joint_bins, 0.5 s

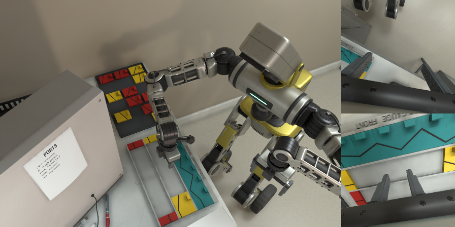R joints 75 33 -73 98 78 -100 81, 458 -128 72, 1 1 -100, 33 95 1, 38. L joints 102 60 -76 130 -70 104 -107, 309 209 197, 0 0 -100, 0 100 0, 110. Torso joints 297. Base. Camera 872 309 1176, -42 -44 -80, -72 69 1

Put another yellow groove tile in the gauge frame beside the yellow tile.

114 200 143 159 137 134 87 88 128 128 128 128 128 128 128 255 128 128 128 128
